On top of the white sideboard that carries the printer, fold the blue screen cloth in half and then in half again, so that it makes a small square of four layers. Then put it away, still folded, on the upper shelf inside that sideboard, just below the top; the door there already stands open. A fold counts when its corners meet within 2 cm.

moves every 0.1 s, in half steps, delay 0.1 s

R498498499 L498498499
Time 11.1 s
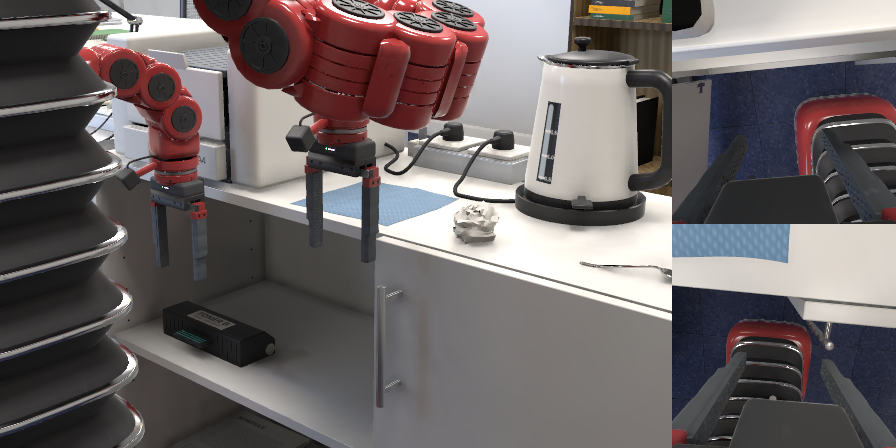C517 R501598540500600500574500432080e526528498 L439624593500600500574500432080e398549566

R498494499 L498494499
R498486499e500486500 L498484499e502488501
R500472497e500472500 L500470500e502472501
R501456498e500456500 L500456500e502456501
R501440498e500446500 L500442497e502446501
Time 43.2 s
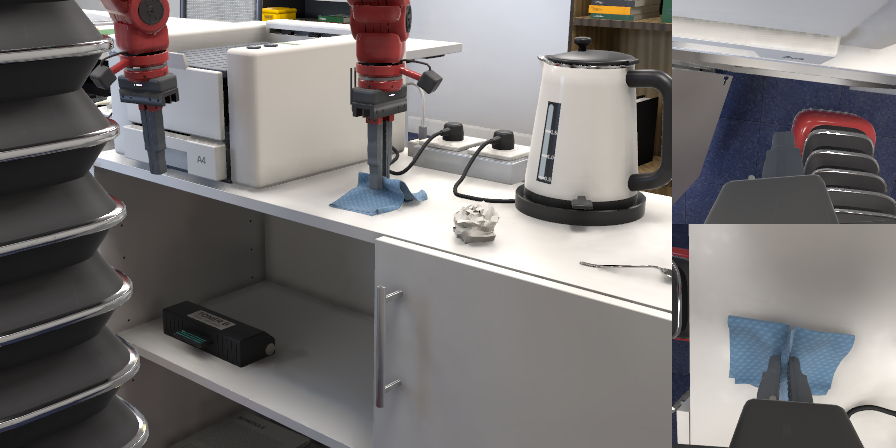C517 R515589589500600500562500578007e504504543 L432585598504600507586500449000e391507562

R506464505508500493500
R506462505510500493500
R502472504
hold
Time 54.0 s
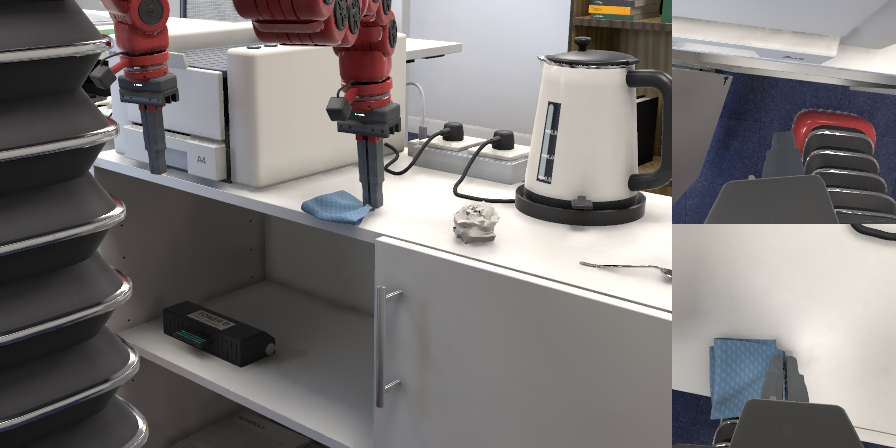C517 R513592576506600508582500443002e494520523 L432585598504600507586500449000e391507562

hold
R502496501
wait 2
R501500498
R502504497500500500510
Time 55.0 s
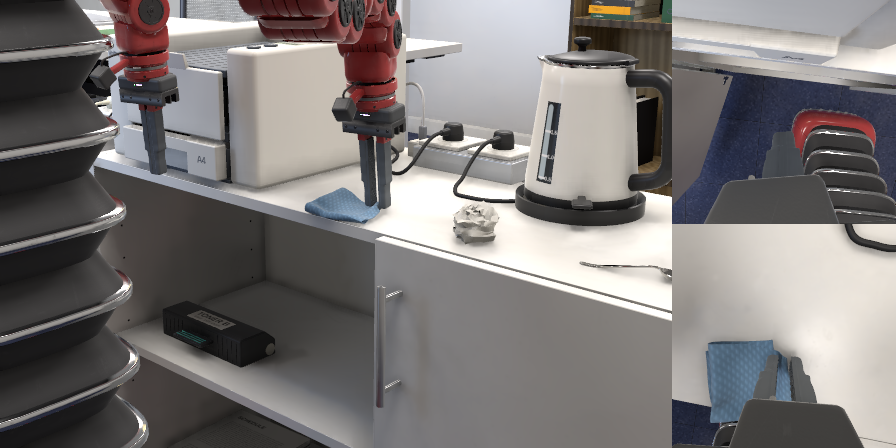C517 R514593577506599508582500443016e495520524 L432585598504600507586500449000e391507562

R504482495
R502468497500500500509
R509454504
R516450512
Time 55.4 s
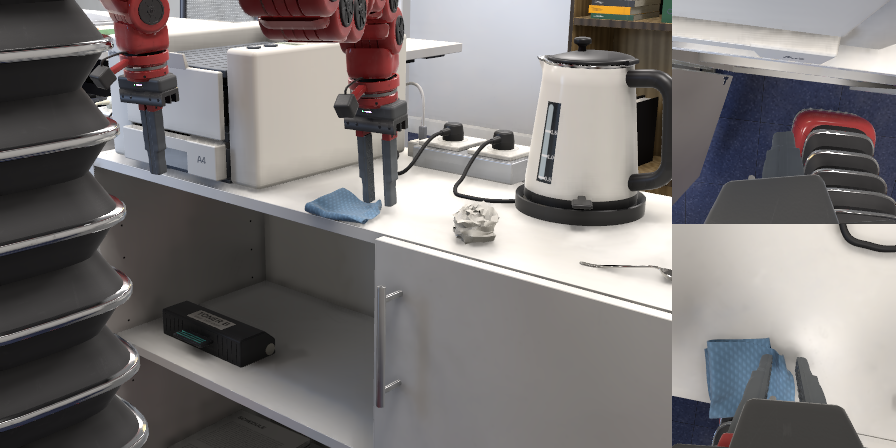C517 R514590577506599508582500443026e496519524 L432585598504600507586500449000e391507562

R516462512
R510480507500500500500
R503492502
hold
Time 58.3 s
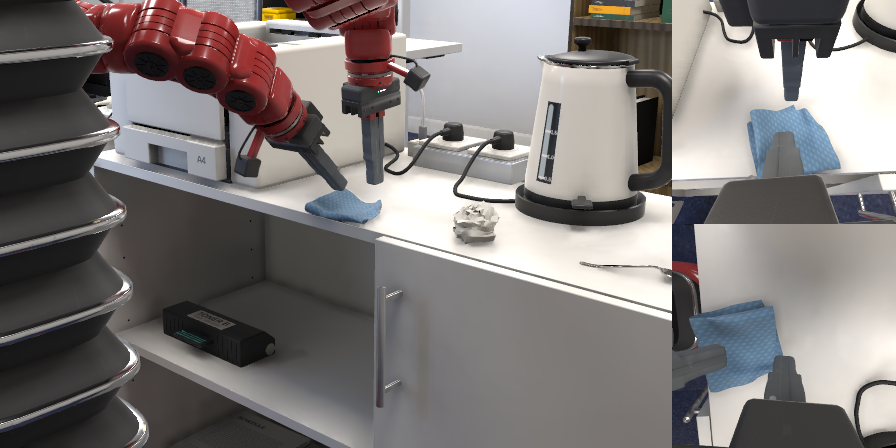C517 R513586584506599509566490575000e504514529 L504584574548568555576499434000e423530538

R495498504500466497500 L555494474512506491500
L532496484506504495500
hold
hold
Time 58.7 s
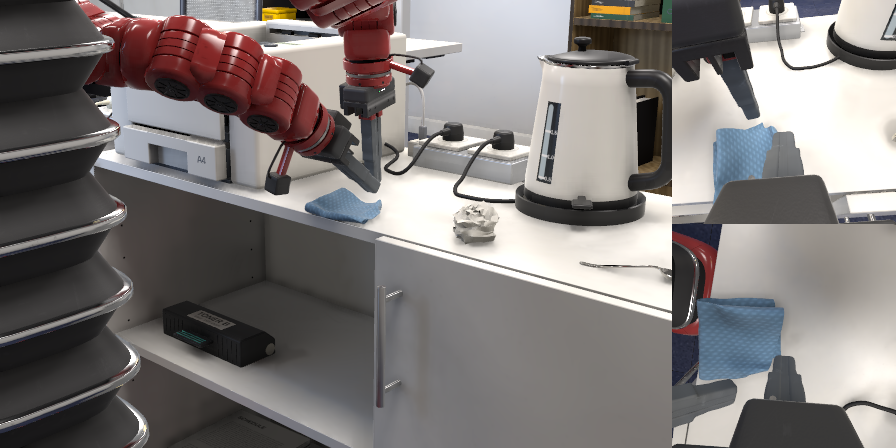C517 R512586585505599509551489585000e504514529 L512584570553562558574500433000e428532535

L498498499
hold
R500504500 L499508502
R500516500 L499524504e506504509
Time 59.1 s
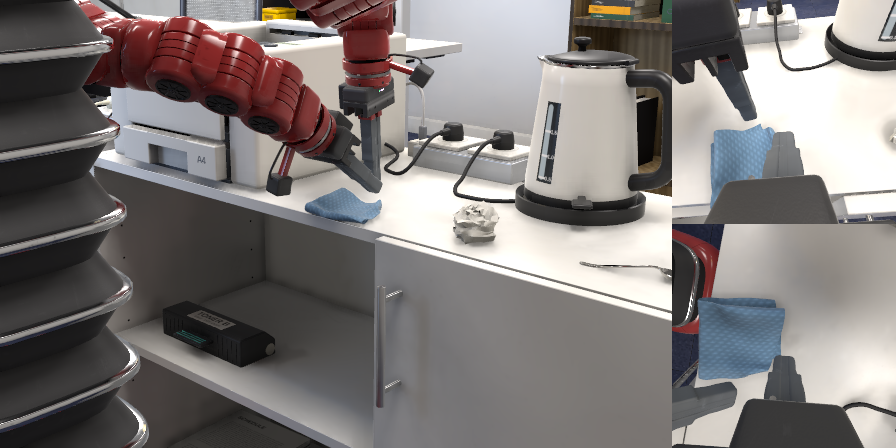C517 R512586585505599509551489586000e504514530 L513584570553562558574500432000e427532535

R500526500 L497536508
R500530500 L498538506
R501530498 L499532504
R500528497 L499526502
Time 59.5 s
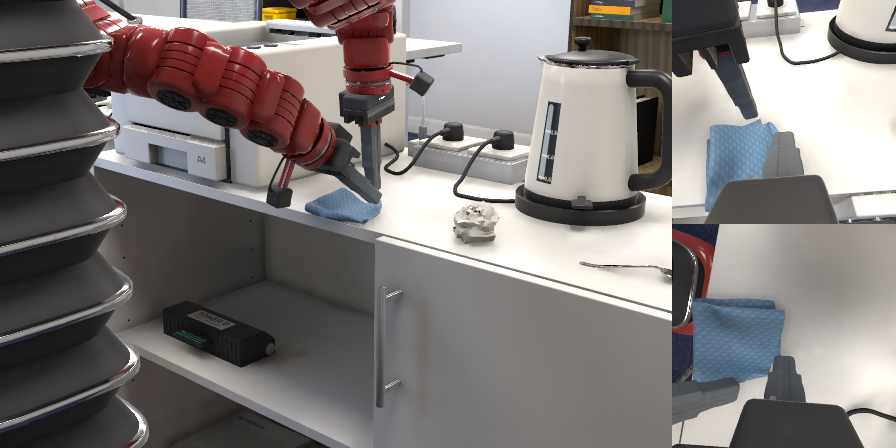C517 R512590586505599509551489586000e503515531 L512589571553561558574500433000e429533536

R500522497500500500500 L498520499
hold
R500506497 L498504499
R502502494
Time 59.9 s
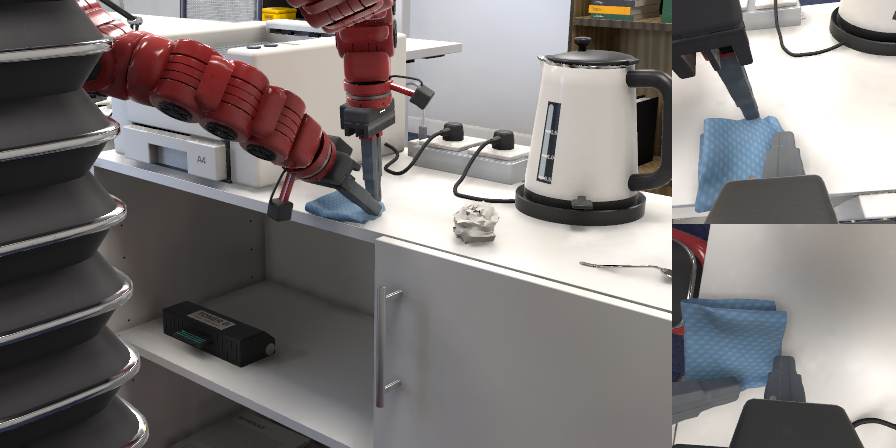C517 R513594585505599509551489586000e503515531 L513592571553561558574500432000e429534535

R506502492
R508502489
R511502488
R512502487
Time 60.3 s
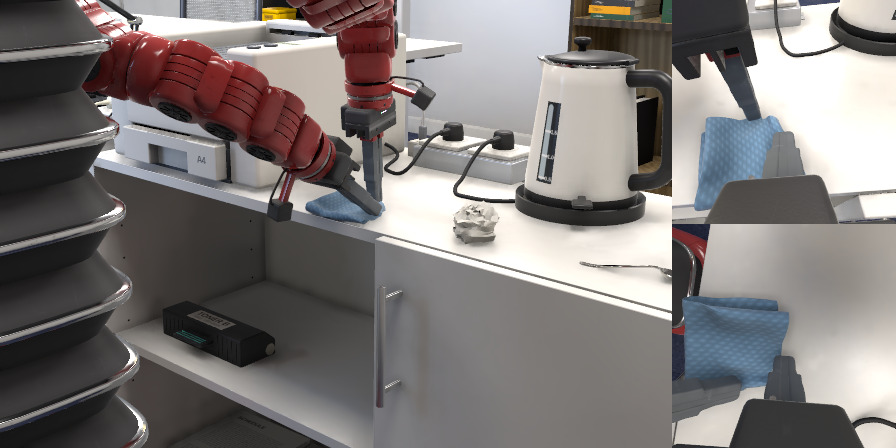C517 R513594585505599509551489586000e503516530 L513592571554561558574500432000e429534535

R512502487
R514502488
R510502490
R508502493
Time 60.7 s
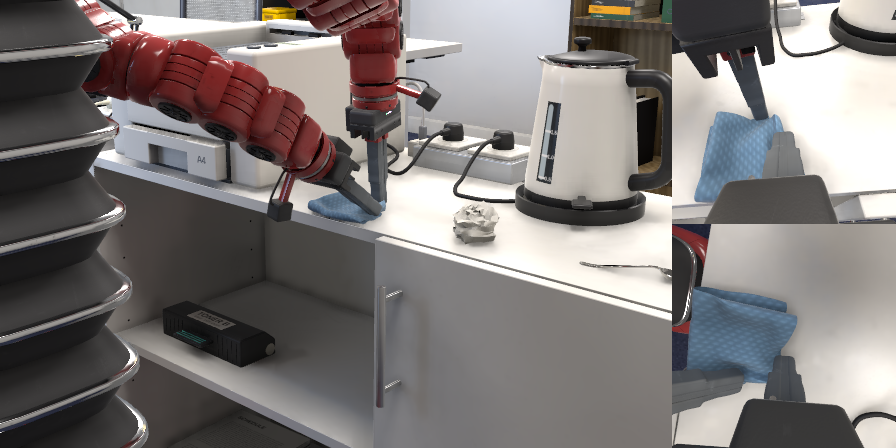C517 R515594583505599509551489586000e505516528 L513592571554561558574500432000e429534535

hold
hold
hold
R500502497
R498502493
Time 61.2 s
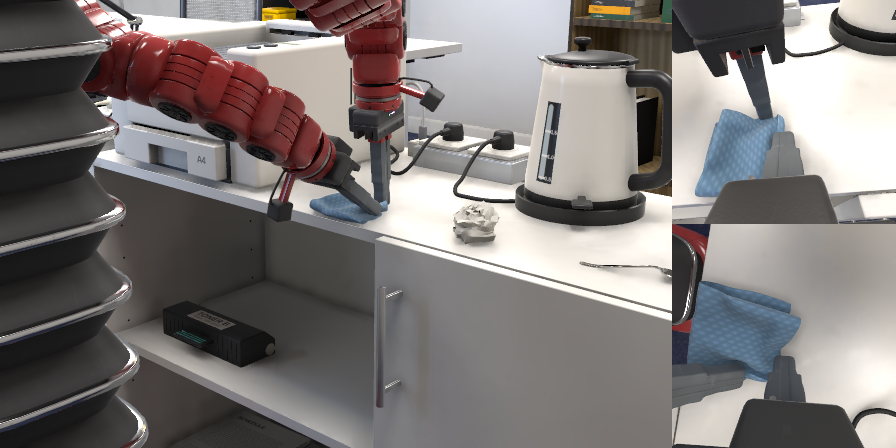C517 R516594582505599509551490586000e505516528 L513592571554561558574500432000e429534535

R497502490
R496502489
R494502488
R494502488
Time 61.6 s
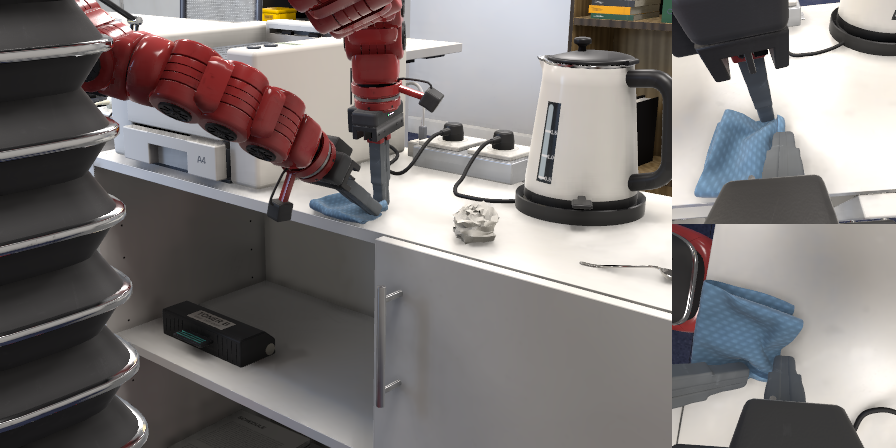C517 R515594581505599509551489586000e505516527 L513592571554561558574500432000e429534535

R494502488
R494502488
hold
hold
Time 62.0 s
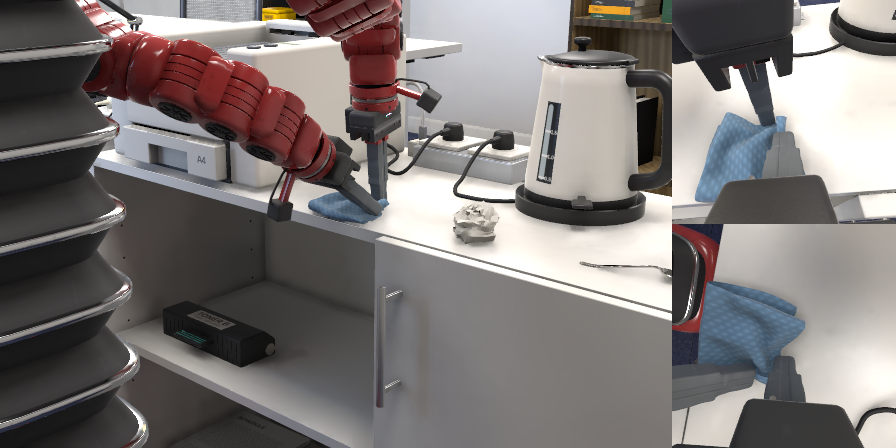C517 R514594580505599510550489586000e505517525 L513592571554561558574500432000e429534535

hold
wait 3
R494502488 L492502494
R486502482 L485502486
R483502477 L480502480
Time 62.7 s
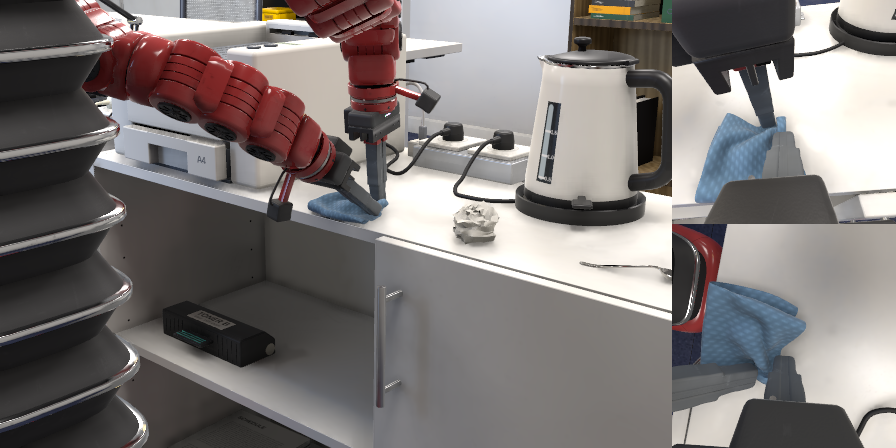C517 R513594579505599510551489586000e505517524 L512592571554561558574500432000e428534535

R481500476 L478502479
R484498481 L483502482
R490494487 L488502486
R494482495
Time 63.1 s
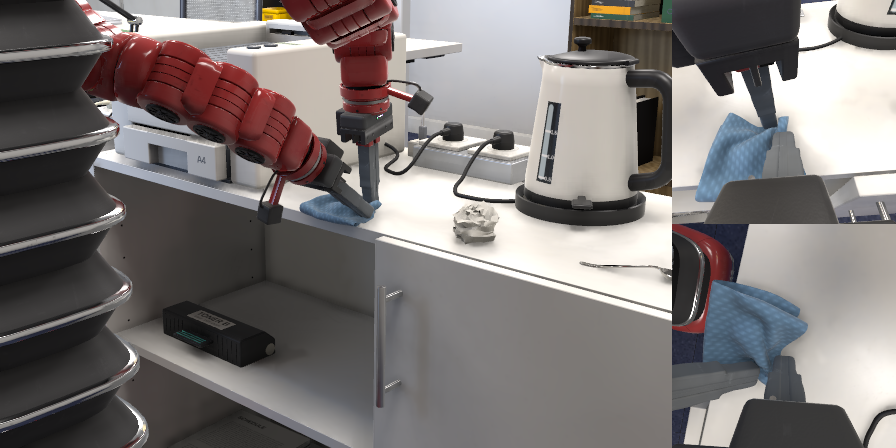C517 R511594576505599509551489586000e504518521 L509592568553561558574500432000e426534534

R498470503
R500456510
R500450513
R500462510
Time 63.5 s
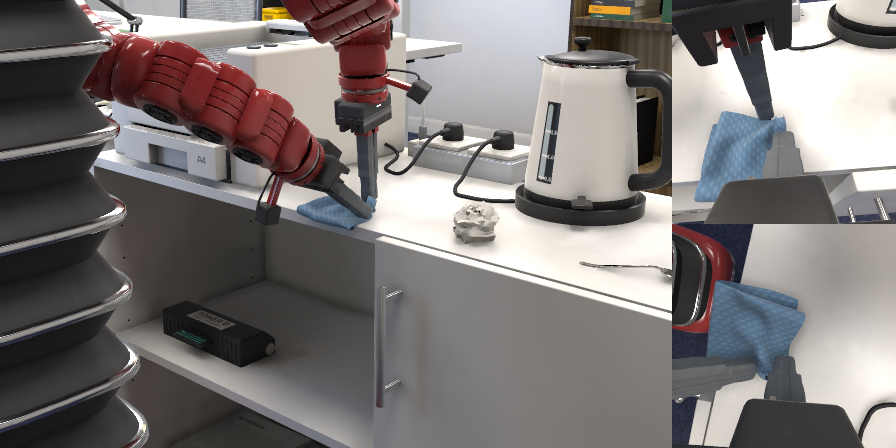C517 R511588577505599510551489586000e504516521 L509592568553561558574500433000e426534533

R499478504
hold
hold
hold
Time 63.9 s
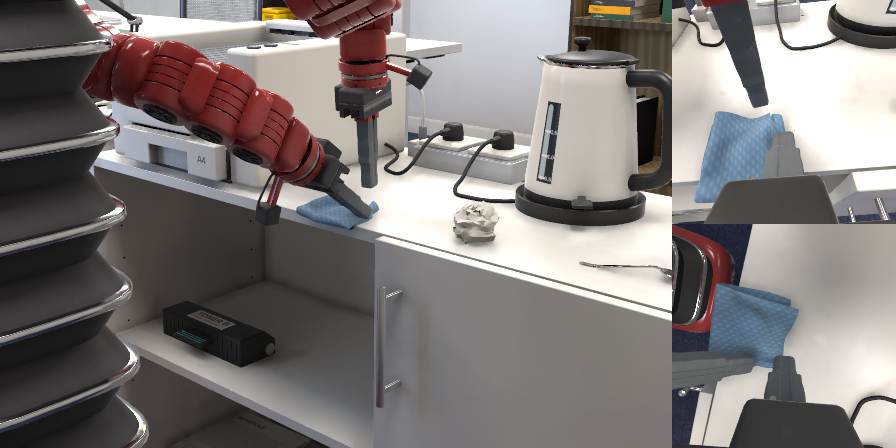C517 R511585578505599509551489586000e505515522 L509592568553561558574500433000e426534533

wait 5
L495482494
L487462490499500502500
L466448489495498504500
R497498500 L437450490490496510500
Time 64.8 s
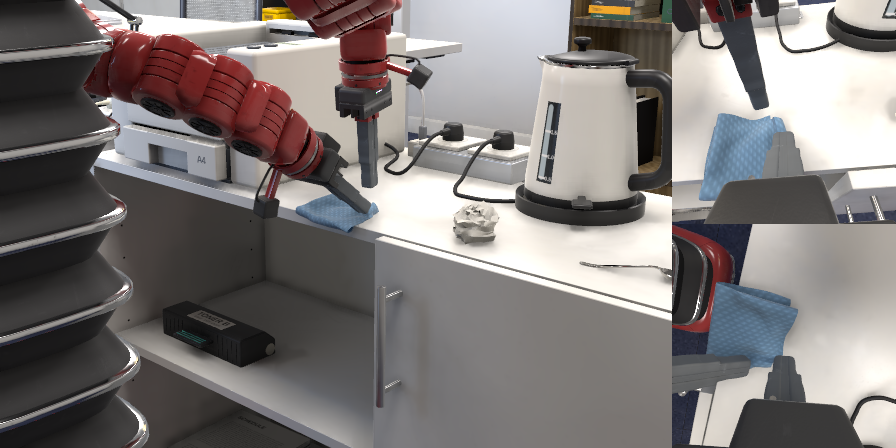C517 R511585578505599509551490586000e505515522 L507588567553562557574500432000e423532533

L405460493482494514500
L385472496477492517500e417466523
R496500499504500508500 L367486510474490521500e410464532
R493500500508498519500 L366494521474490521500
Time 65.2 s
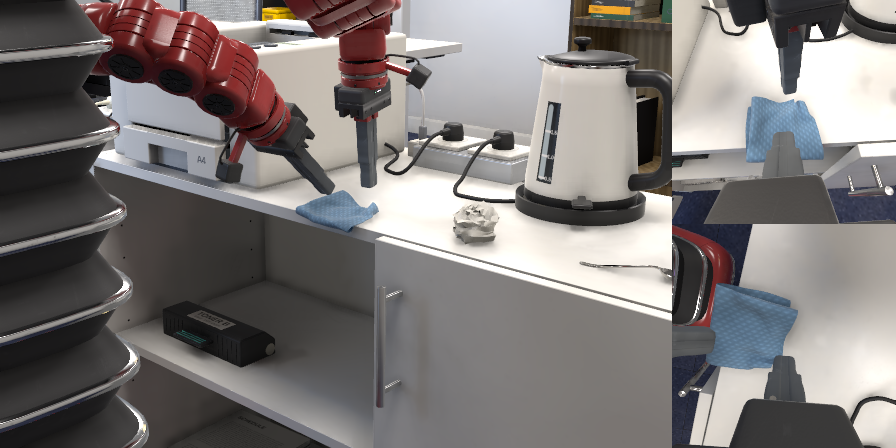C517 R510585578504599509551490586000e505516522 L491583566545573551576498435000e411527536

R492500501511498526500 L377502533477492520500
R492500501511498526500 L394508538478494519500e434466528
R492500501512498524500 L407508540481494516500e447468520
R492500501510498523500 L411510541481494516500
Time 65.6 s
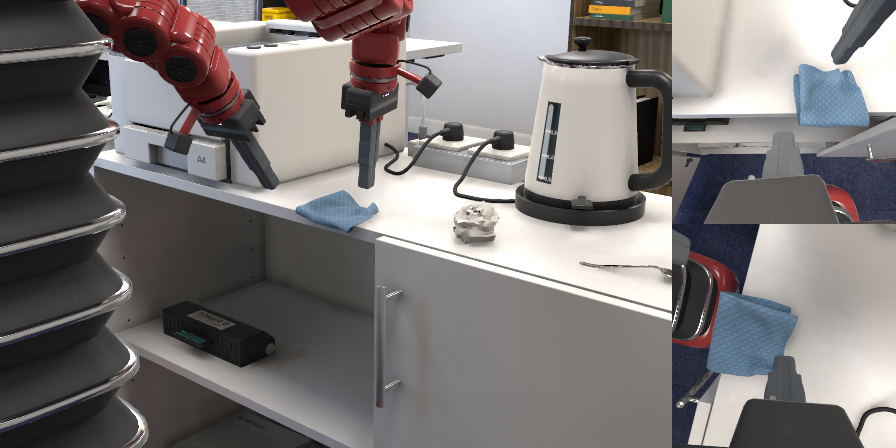C517 R509586578491599515551492586000e509516519 L473583572535583542579498439000e399522541

R492498501512500521500 L416510542482494514500
R492498501510500520500 L419506544482494514500
R492498501510500520500 L419504547481494516500
R494498501510498523500 L417502550478492516500
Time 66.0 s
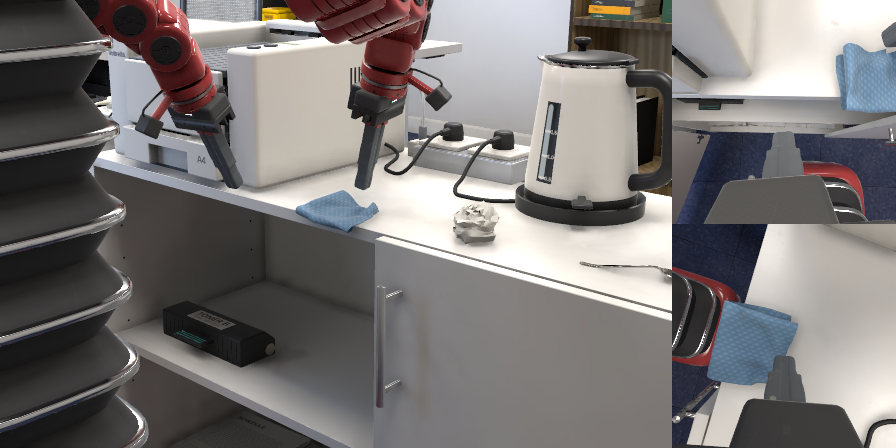C517 R508586579479596520552494585000e511517517 L460585579527590534581498441000e394517541

R493498502512498524500 L412502554476492519500
R492496504512498527500 L401502561470490523500
R489496502514498528500 L394498570469490524500e496476575
R489498502514498531500 L386498574465488526500e496478592
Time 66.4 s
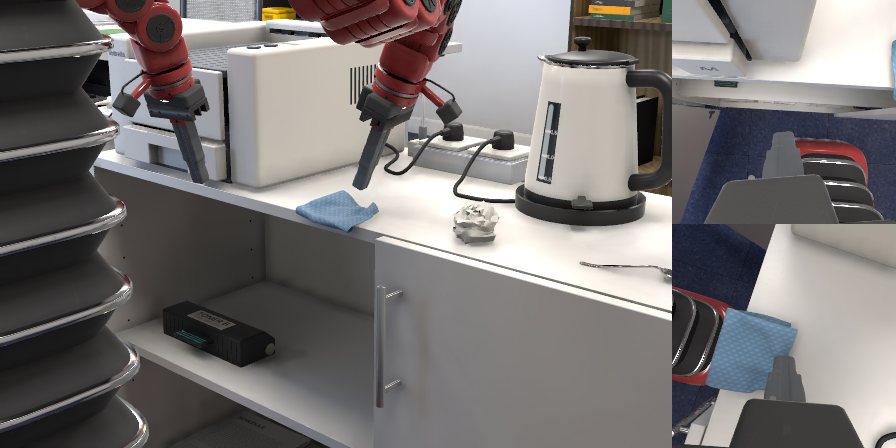C517 R507586579466591525551496586000e515518515 L445586589515597521584498445000e394513547

R489498502514498531500 L398496568470490523500e496482592
R489496502514498531500 L429496544480492517500
R490496500513498532500
R490494500513498532500 L489496504496498505500
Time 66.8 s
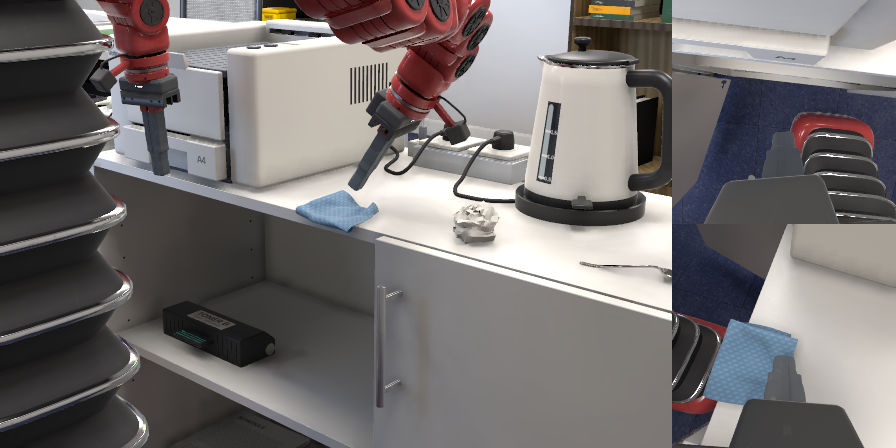C517 R505586580450581531551498586000e519520514 L432585598505600508586499449000e392511558

R492492501514500528500
R494494501508500519500
R497496498
hold
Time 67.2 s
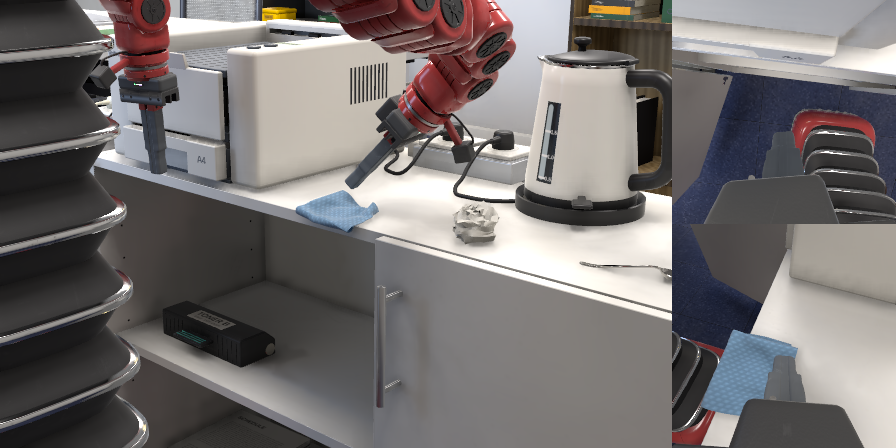C517 R504586580440572535551500586000e522521515 L432585598504600508586500449000e393511559

hold
hold
R498494496505506486500
R495490494508512473512
R488486489511516463500
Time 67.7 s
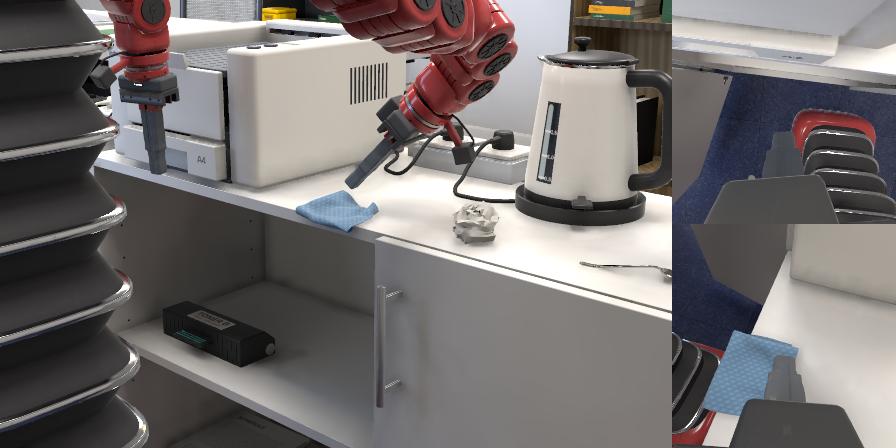C517 R504585580443574537552498585000e519522511 L432585598504600507586500449000e393511559

R486480489511518458517e439512421
R483482490513520460500
R478486489513518460506
R474492485513518460500
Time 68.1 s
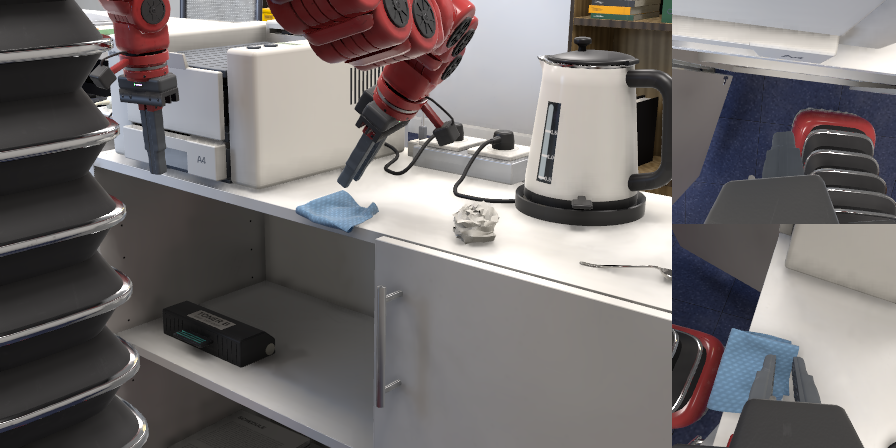C517 R502583578465582545558481579022e509524499 L432585597504600507586500449000e393511559

R468494483514518458506
R460498480514520458500
R455500476516520459506
R457500477516520459500
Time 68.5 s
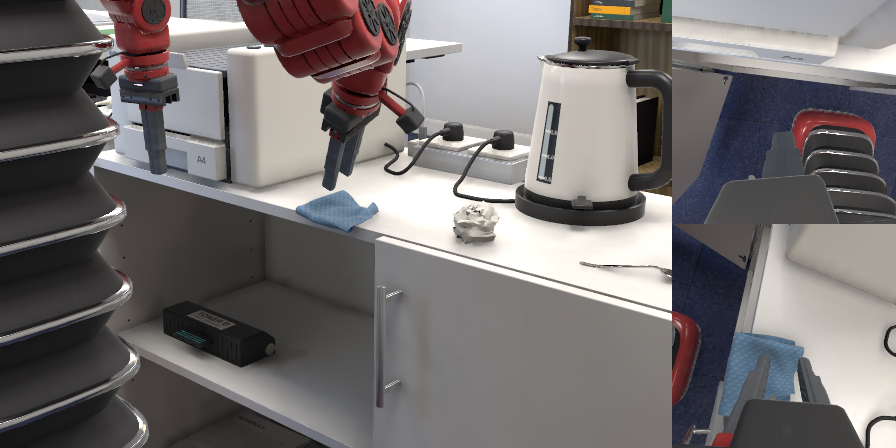C517 R497583575490585552559463572034e497525489 L432585598504600507586500449000e393511559

R458502473514520458505
R461500473514520458500
R462502471513520457506
R463502469513518457500
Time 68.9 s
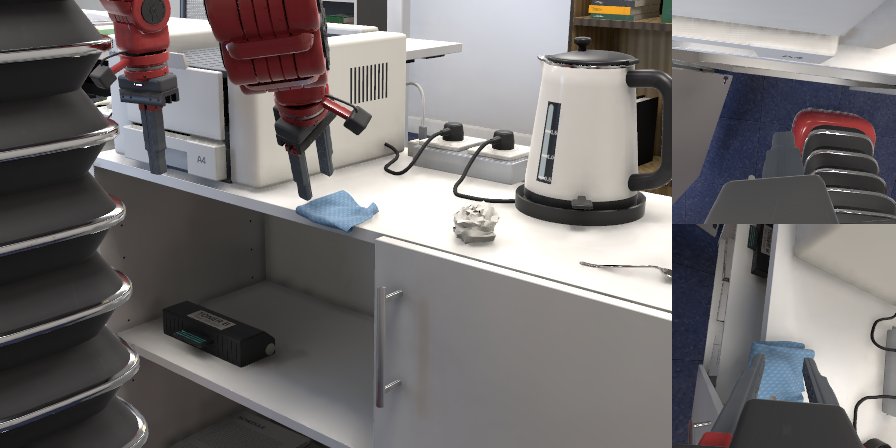C517 R491584572515580558556444562045e479528481 L432585598504600507586500449000e393511559

R465504471513518457500
R473510482511516458500
R485520494510514460500
R499524512510510467500
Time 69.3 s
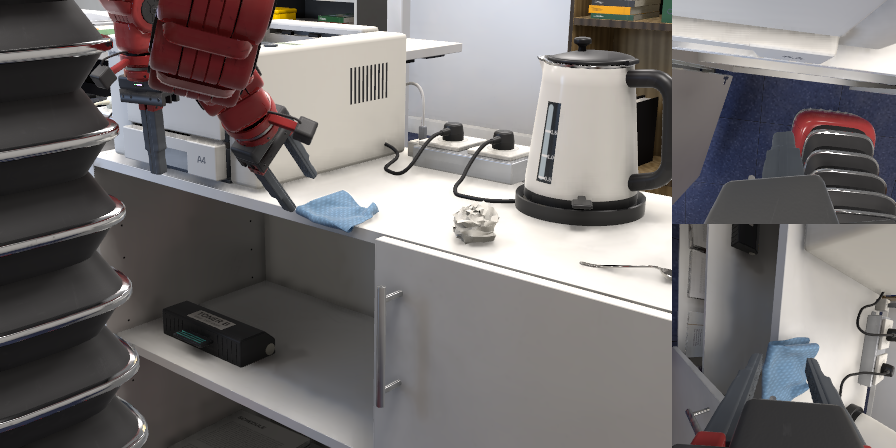C517 R486586568539570560547429552046e462529478 L432585598504600508586500449000e393511559

R512528521508508476503
R520530523
R523526525
R518518516
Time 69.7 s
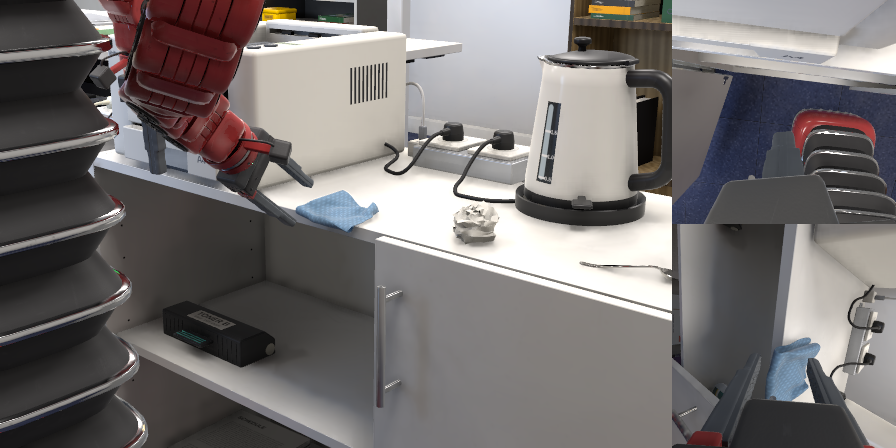C517 R487591571550561561539421547049e462532484 L432585598504600507586500449000e393511559

hold
R504502501
hold
hold
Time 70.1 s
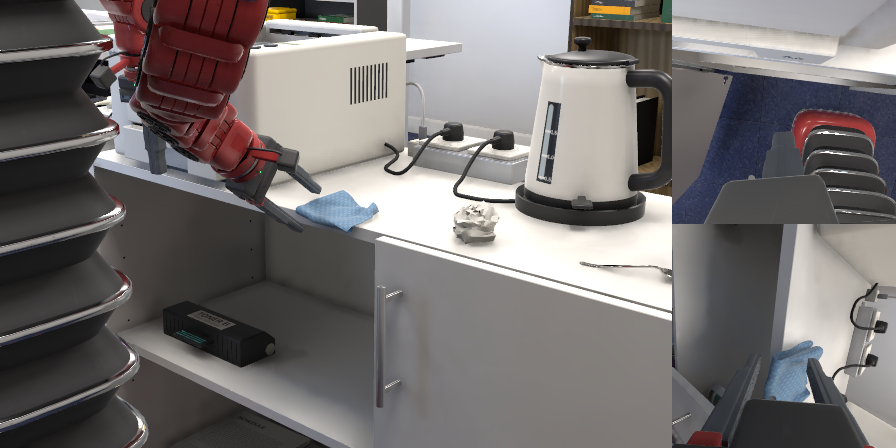C517 R489593573550561561539421547049e463533485 L432585598504600507586500449000e393511559

hold
hold
R501498498500500500485
R502498501500500500472
R503498502
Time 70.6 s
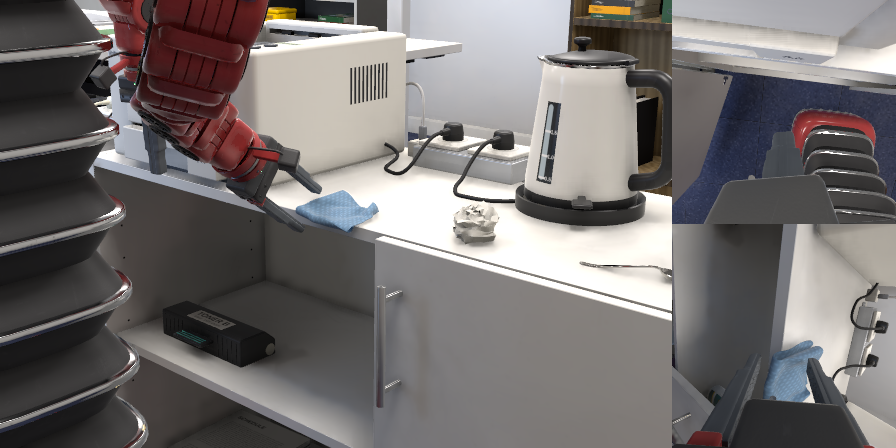C517 R489593573550562561539421547036e463533485 L432585598504600507586500449000e393511559

R503498502
hold
hold
R501498498500500500490
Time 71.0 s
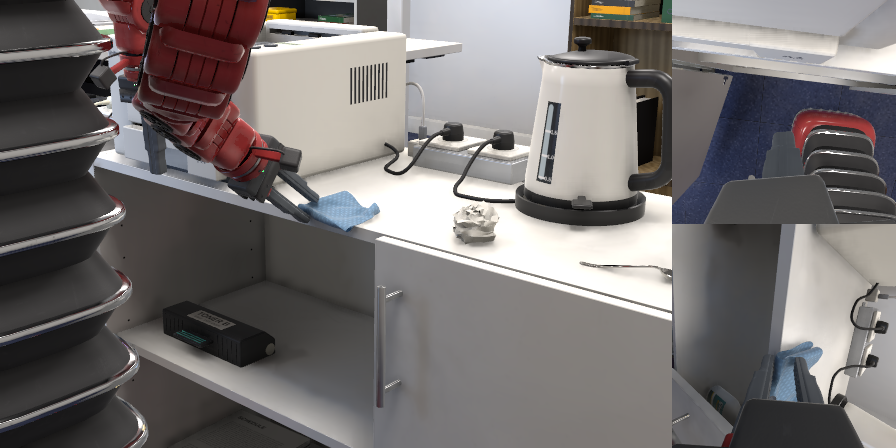C517 R490593573550562561539421548021e463533486 L432585598504600507586500449000e393511559

hold
R500498500
hold
hold
hold
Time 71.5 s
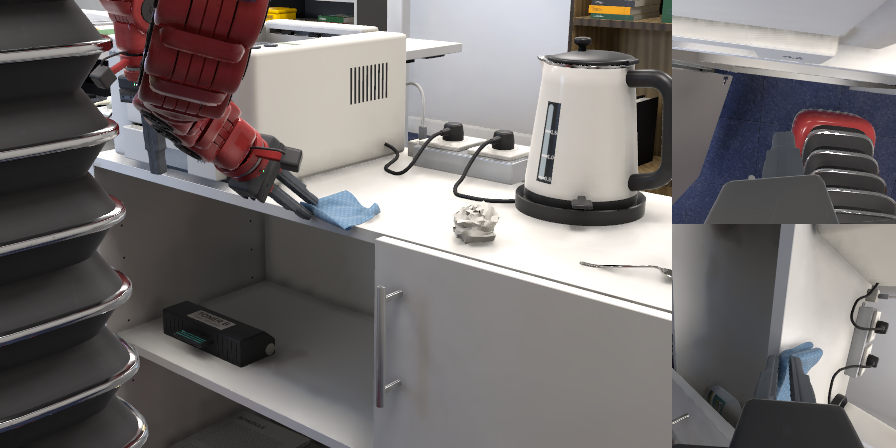C517 R490593574550562561539421548011e463533486 L432585598504600507586500449000e393511559

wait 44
R500498497500500500494
R501496498500500500494
R501496498500500500494
hold
hold
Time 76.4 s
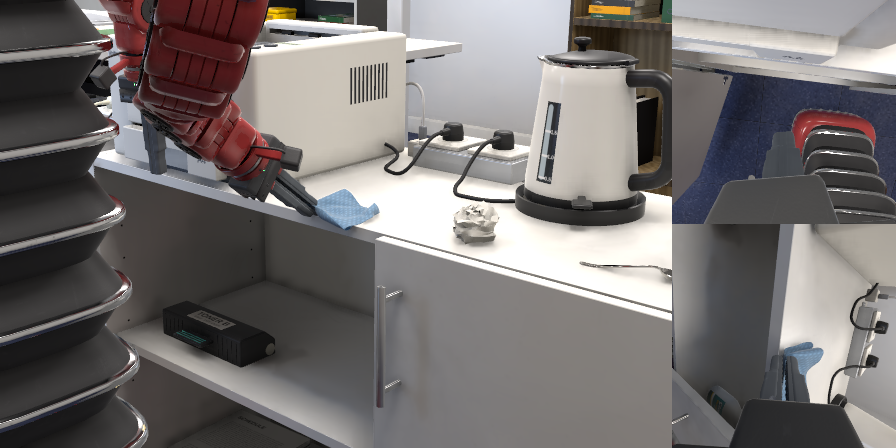C517 R490592574550562561539421548003e463533486 L432585598504600507586500449000e393511559

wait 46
R500496497
hold
R500494497
R498494499
R502486501495500504500
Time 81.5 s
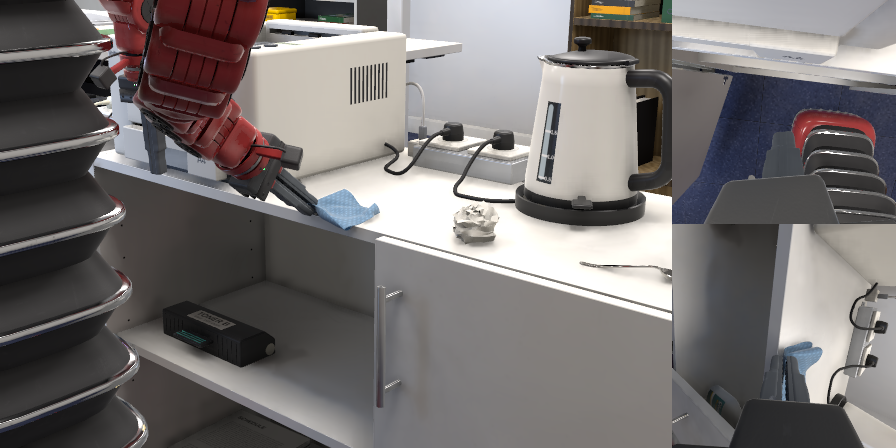C517 R490592574550562561539421548003e463532486 L432585598504600507586500449000e393511559

R503476502488500509500
R508468506485500514500
R510462507482500517500
R511462508480500517500
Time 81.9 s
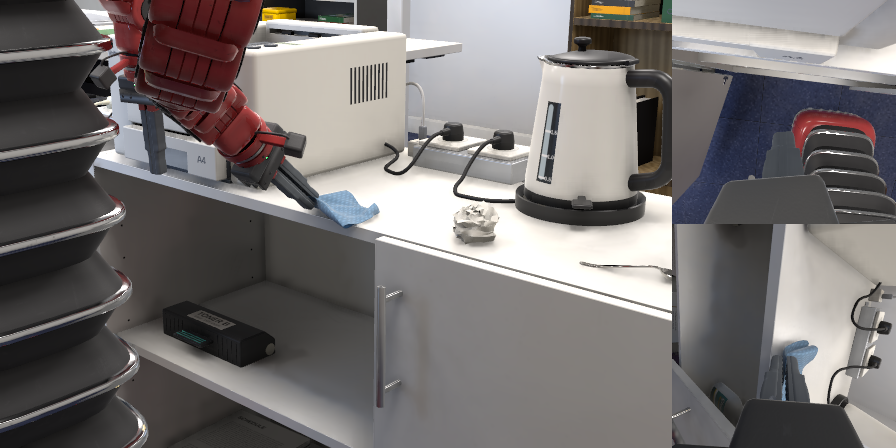C517 R491589574547568557543427552003e462530488 L432585598504600507586500449000e393511559

R512462511478500519500
R510464513477500517500
R512466514478500519500
R507474510483500512500
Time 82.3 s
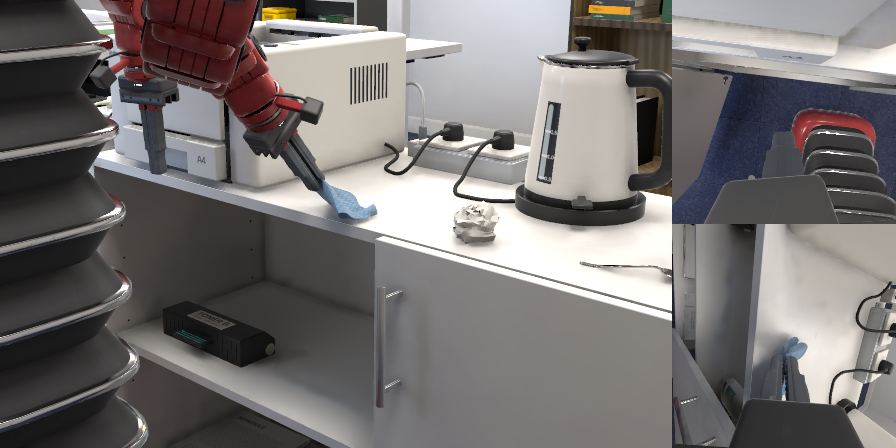C517 R493583576539578548550438560003e465526495 L432585598504600507586500449000e393511559

hold
hold
hold
hold
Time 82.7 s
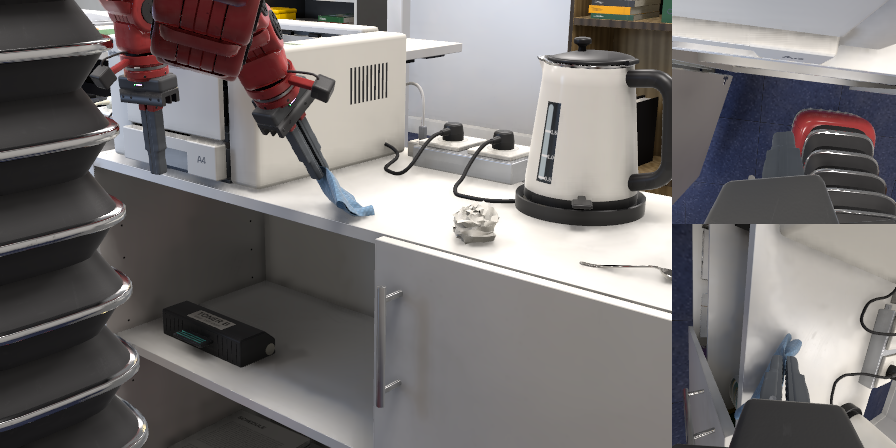C517 R493581577536583543553444564003e465525498 L432585598504600507586500449000e393511559

hold
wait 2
Re493498500
hold
R502498497
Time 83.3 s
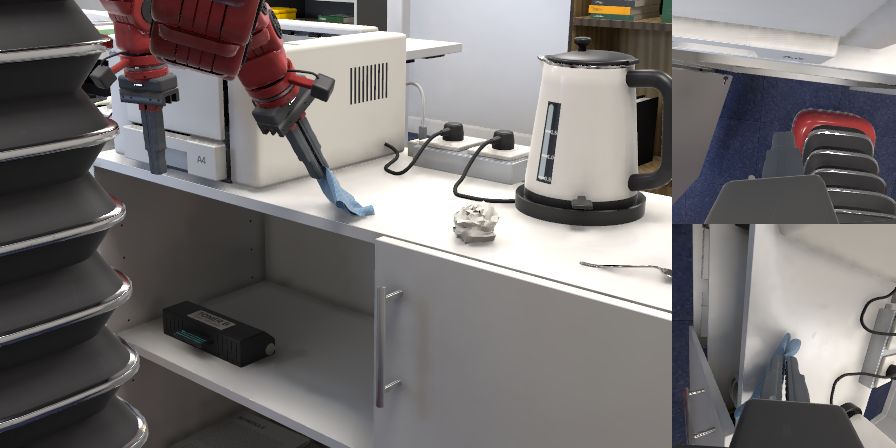C517 R493581578536583543553444564003e465525498 L432585598504600507586500449000e393511559

hold
hold
R500498497
hold
R496502495504500498500
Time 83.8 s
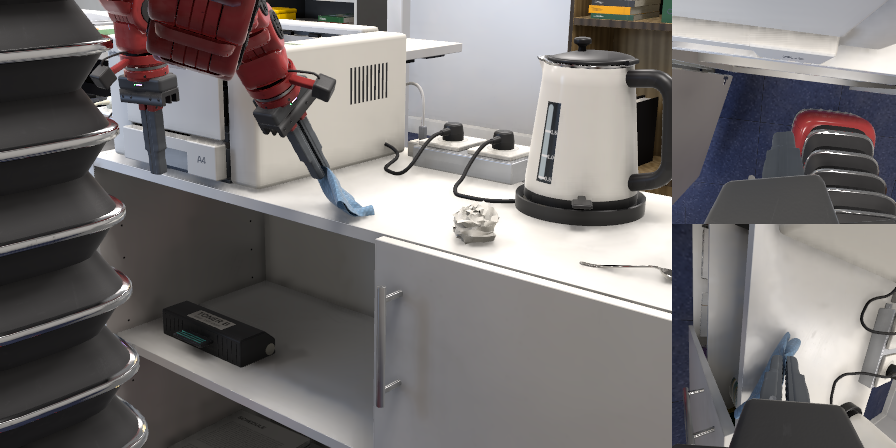C517 R494581577536583543553444564003e465525498 L432585598504600507586500449000e393511559

R494512491510500493500
R490524487517500488500
R488530483520500483500
R486530485522500481500
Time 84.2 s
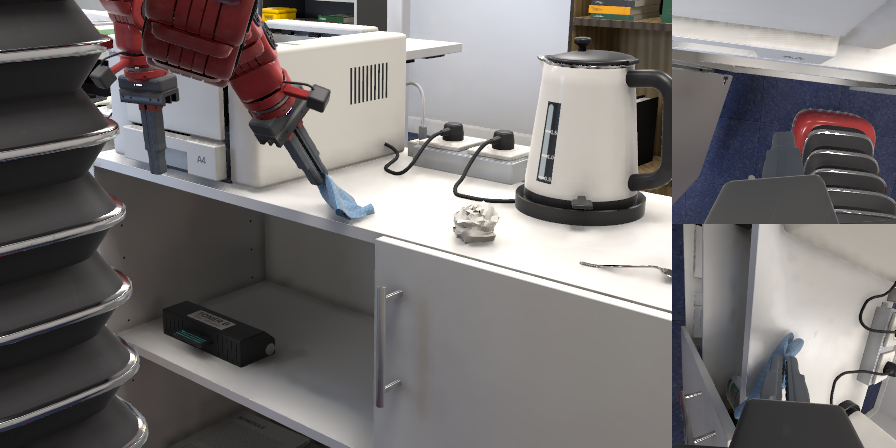C517 R493584576541577548550437560003e463527493 L432585598504600507586500449000e393511559

R486530485520500483500
R487530488520498483500
R488532489521498486500
R490528490517498488508
